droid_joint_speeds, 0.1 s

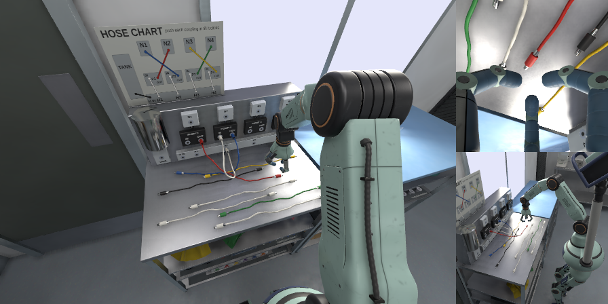R joints 16 33 96 -6 44 -10, 490 -175 86, -1 -11 -99, 100 -4 -1, 28, tips 0 -22 133, 19 11 133, -20 11 133. Torso joints 291. Base. Head -15 45. Camera 49 189 696, 68 -18 -71, -26 -97 0

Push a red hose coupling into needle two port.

[-0.09, 0.30, 0.00, -0.05, -0.27, 0.29, 0.80, 0.000, 0.000, 0.000, 0.000, 0.000, 0.000, 0.000, 0.000, 0.000, 0.000, 0.000, 0.000, 0.00, 0.00, 0.00]
